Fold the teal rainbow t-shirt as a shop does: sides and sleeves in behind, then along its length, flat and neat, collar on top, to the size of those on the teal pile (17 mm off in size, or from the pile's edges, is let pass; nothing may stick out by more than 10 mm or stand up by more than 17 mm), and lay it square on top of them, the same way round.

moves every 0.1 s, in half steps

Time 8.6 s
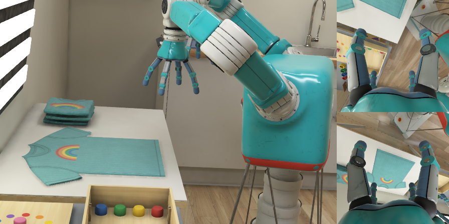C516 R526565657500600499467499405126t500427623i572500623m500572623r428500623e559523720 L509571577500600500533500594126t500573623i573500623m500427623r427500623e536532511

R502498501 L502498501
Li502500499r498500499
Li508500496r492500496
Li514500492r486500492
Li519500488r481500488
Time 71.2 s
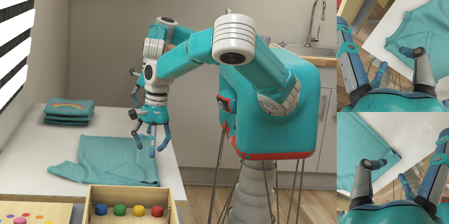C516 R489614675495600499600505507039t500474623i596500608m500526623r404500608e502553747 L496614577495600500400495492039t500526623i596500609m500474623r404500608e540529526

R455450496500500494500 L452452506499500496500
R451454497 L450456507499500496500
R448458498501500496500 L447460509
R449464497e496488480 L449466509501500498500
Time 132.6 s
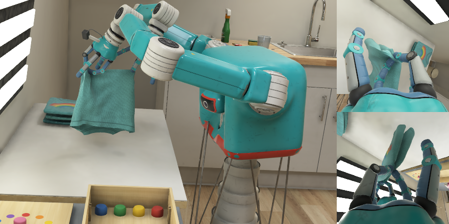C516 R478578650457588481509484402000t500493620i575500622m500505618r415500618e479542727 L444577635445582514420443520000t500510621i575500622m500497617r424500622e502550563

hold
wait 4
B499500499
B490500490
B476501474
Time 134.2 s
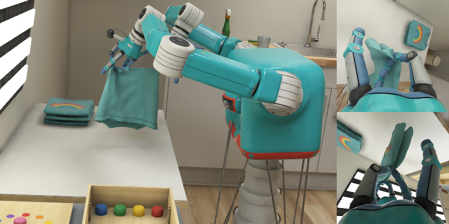C516 R499578665455588488495484401000t500493620i575500622m500504618r415500618e511542742 L463577656447582521424443531000t500510621i575500622m500497617r424500622e510550576

R506494500
hold
hold
hold
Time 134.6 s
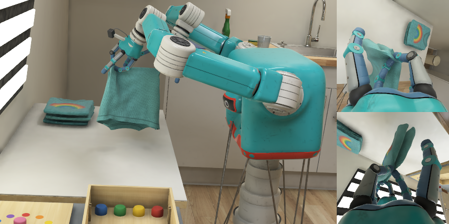C516 R499578665455588488495484401000t500493620i575500622m500504618r415500618e511542742 L463577656447582521424443531000t500510621i575500622m500497617r424500622e510550576

L504496501
hold
B500500500
hold
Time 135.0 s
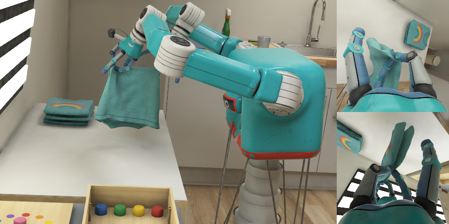C516 R499578665455588488495484401000t500493620i575500622m500504618r415500618e511542742 L463577656447582521424443531000t500510621i575500622m500497617r424500622e510550576

hold
hold
hold
hold
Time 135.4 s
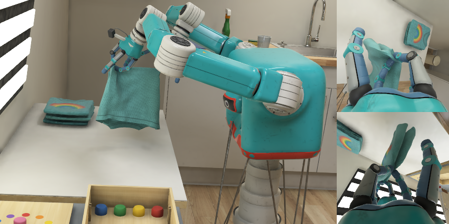C516 R499578666455588488495484401000t500493620i575500622m500504618r415500618e511542742 L464577656447582522424443531000t500510621i575500622m500497617r424500622e510550577

hold
hold
hold
hold
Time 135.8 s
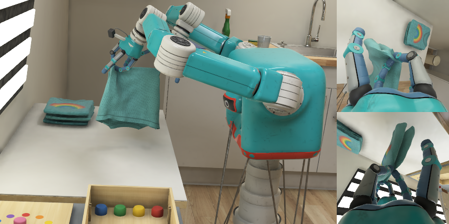C516 R499578666455588488495484401000t500493620i575500622m500504618r415500618e511542742 L464577656447582522424443531000t500510621i575500622m500497617r424500622e510550577

hold
hold
hold
hold
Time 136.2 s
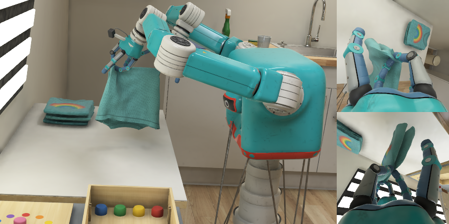C516 R499578666455588488495484401000t500493620i575500622m500504618r415500618e511542742 L464577656447582522424443531000t500510621i575500622m500497617r424500622e510550577

hold
hold
hold
hold
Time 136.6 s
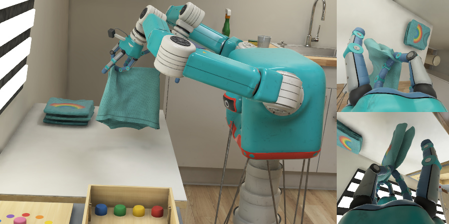C516 R499578665455588488495484401000t500493620i575500622m500504618r415500618e511542742 L464577656447582522424443531000t500510621i575500622m500497617r424500622e510550576

hold
hold
R506498502502494501500 L509496490503494499500
R510498501506488502500 L518496483505488497500
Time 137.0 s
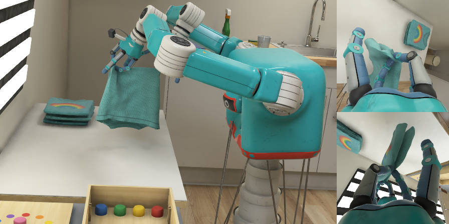C516 R499578666455588488496484401000t500493620i575500622m500504618r415500618e511542742 L464577656447582521423443529000t500510621i575500622m500497617r424500622e510550576

R514496502508484502500 L524498478508486496500
R516496503509482505500 L524498478508484494500
R514496502509480505500 L527496475510482495500
R515496500510478503500 L532496472510480495500
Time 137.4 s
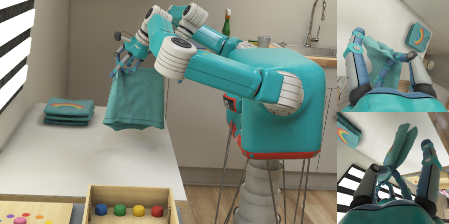C516 R502578666454588487510491401000t500493620i575500622m500504618r415500618e512542743 L469577650448583520418445516000t500510621i575500622m500497617r424500622e510550570

R517498499511476504500 L534498471511478493500
R517498499511474504500 L536498471511478491500
R518496497511472504500 L539496470511476491500
R518496497513472504500 L540496466513474493500
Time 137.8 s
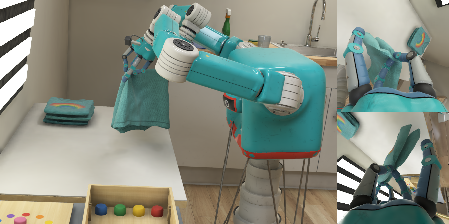C516 R505578666454588485530499405000t500493620i575500622m500504618r415500618e512542742 L477577644449584518414449497000t500510621i575500622m500497617r424500622e511551564

R518498497513470506500 L542498467513474492500
R518498495513470506500 L542498467513474492500
R518498497513470504500 L544496468513472492500
R516496495513470504500 L548496467514472490500
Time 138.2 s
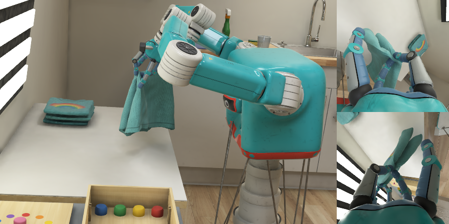C516 R509578665454587484551510414000t500493621i575500622m500504618r415500618e512541741 L486577636451585517414456474000t500510621i575500622m500497617r424500622e513551557

R517498493511470504500 L548498467514474488500
R515500492508470502500 L546500468514474488500
R514504490508472502500 L545504470514474488500
R512506487508474502500 L547506471514476488500
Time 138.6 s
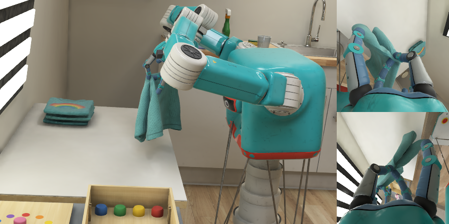C516 R512579663456588480568518429000t500493621i575500622m500504618r415500618e511542741 L496578629455588517418467453000t500510621i575500622m500497617r424500622e515552551

R511508485508472500500 L547506471514476490500
R511508485506474500500 L544508472514478490500
R509510484506476502500 L543508476514478490500
R508510482506476502500 L541510475512478489500
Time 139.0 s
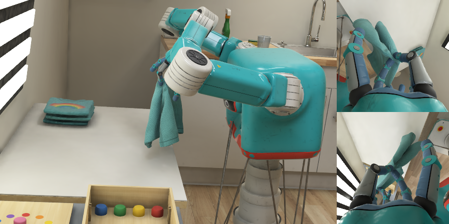C516 R514581659460588476581522445000t500493621i575500622m500504618r415500618e510544738 L506580623459589519426480436000t500510621i575500622m500497617r424500622e518554544

R508510482506476502500 L539510477512480489500
R505510483506478502500 L536510480511482491500
R505508483506482502500 L535508482511484493500
R507508483504484501500 L532508485509486492500
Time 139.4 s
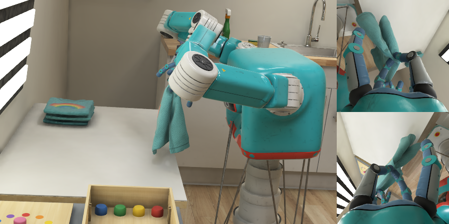C516 R515584655463589474588525460000t500493620i575500622m500504618r415500618e508546735 L513583618462590521435490425000t500510621i575500622m500497617r424500622e521555538

R505506485504484501500 L529506486509486492500
R502506488504486501500 L524506489506488494500
Rt500522482 L515502492503494497500
Rm500473476
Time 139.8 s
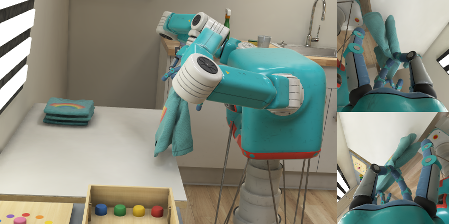C516 R516585652465589472591526469000t500494620i575500622m500504617r415500618e507547733 L518584616464591523441497420000t500510621i575500622m500497617r424500622e523556535

R499498502
L500498500
hold
hold
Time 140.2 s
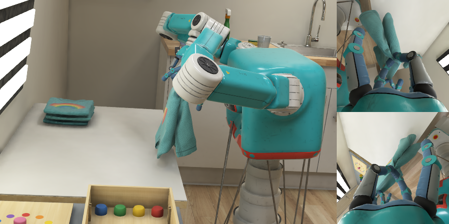C516 R516585652465589472591526469000t500494620i575500622m500504618r415500618e507547733 L518584616464591523441497420000t500510621i575500622m500497617r424500622e523556535

L500498500
hold
hold
hold
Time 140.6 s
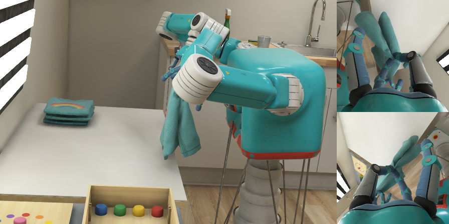C516 R515585652465589472591526469000t500494620i575500622m500504618r415500618e507547733 L518585616464591523441497420000t500510621i575500622m500497617r424500622e523556535

hold
hold
hold
hold
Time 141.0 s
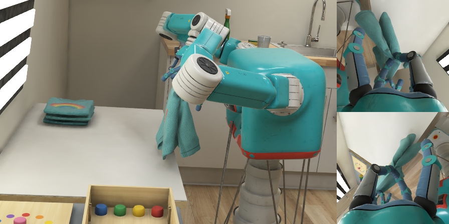C516 R515585652465589472591526469000t500494620i575500622m500504618r415500618e507547733 L518585616464591523441497420000t500510621i575500622m500497617r424500622e523556535

hold
hold
hold
hold
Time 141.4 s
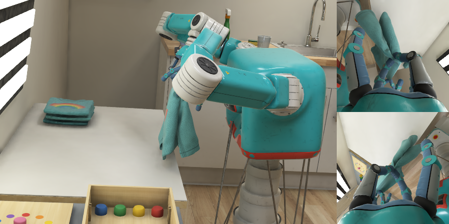C516 R515585652465589472591526469000t500494620i575500622m500504618r415500618e507547733 L518585616464591523441497420000t500510621i575500622m500497617r424500622e523556535

hold
hold
hold
hold
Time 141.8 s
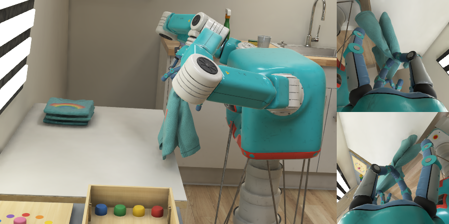C516 R515585652465589472591526469000t500494620i575500622m500504618r415500618e507547733 L518585616464591523441497420000t500510621i575500622m500497617r424500622e523556535

hold
hold
hold
hold
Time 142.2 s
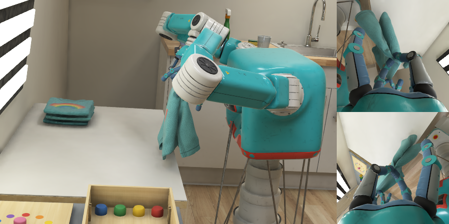C516 R515585652465589472591526469000t500494620i575500622m500504618r415500618e507547733 L518585616464591523441497420000t500510621i575500622m500497617r424500622e523556535

hold
hold
hold
hold
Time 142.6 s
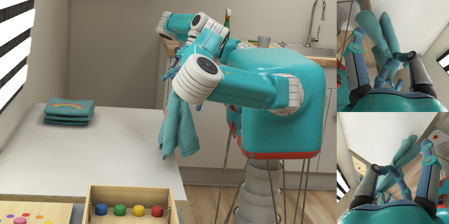C516 R515585652465589472591526469000t500494620i575500622m500504618r415500618e507547733 L518585616464591523441497420000t500510621i575500622m500497617r424500622e523556535

R494508500501500498500 L494508500501500498500
R487518500 L486518498
R482524498503500497500 L482524498499500497500
R480524498503500497500 L482524498497500495500
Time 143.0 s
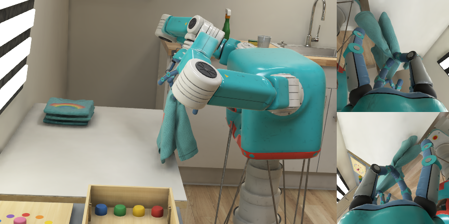C516 R513588653466590473592525469000t500494620i575500622m500504618r415500618e506550734 L516588615465591523440497420000t500510621i575500622m500497617r424500622e523559534

R478526497501500496500 L480526498497500495500
R474526496502500494500t500522482 L475526499497500495500
R471528497504498493500 L471530497498500493500
R471528499506500494500 L470528497496500492500
